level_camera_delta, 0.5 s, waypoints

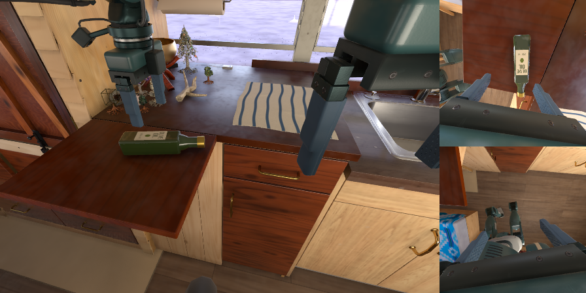R 140 122 138, 0 100 0, 100 0 7, 110. L -147 203 380, -1 100 -1, 23 1 97, 90. Base. Camera 1327, 0 63 78, 100 0 0

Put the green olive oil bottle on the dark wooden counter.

R500500500 L492516518500472500500
